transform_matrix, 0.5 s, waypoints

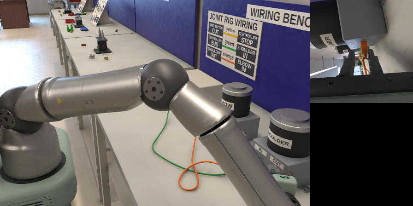R 598 -261 56, 51 85 -12, -10 -9 -99, 25. Base. Camera 124 -740 524, 30 86 -40, 94 -34 -1
matrix: 0.856 -0.098 0.508 0.598 -0.515 -0.085 0.853 -0.261 -0.040 -0.992 -0.123 0.056; gripper: 0.025
base: 0.000 0.000 0.000

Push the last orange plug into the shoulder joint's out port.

matrix: 0.856 -0.097 0.507 0.536 -0.515 -0.085 0.853 -0.286 -0.040 -0.992 -0.123 0.139
